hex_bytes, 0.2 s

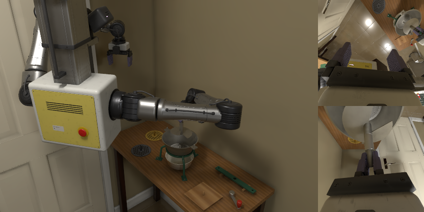R 107 755 1317, -42 87 27, -54 0 -84, 14. L -205 465 1390, 0 100 0, 97 0 -26, 94. Base. Camera 1069, -1 46 89, 100 1 0

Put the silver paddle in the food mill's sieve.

84E7E99178067F47EDFF3800800800800800800000800800800
